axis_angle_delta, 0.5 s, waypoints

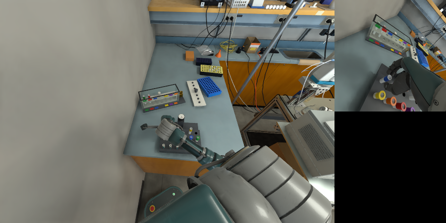R 434 -194 93, 3 -1 -100, 85 -53 3, 25, tips 15 26 125, 23 67 125, 7 67 125, -10 40 66, -22 39 60. Base. Head -29 54. Camera 116 -39 743, 52 -28 -81, -48 -88 0

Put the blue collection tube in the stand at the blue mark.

position: 0.0 0.0 -0.2; rotation: 0.07 -0.98 -0.21 0.1; gripper: 1.5; thumb: 0.0 0.7 0.0; index: 0.0 -0.4 0.0; middle: 0.0 -0.5 0.0; little: 0.0 0.0 0.0
base: 0.0 0.0 0.0
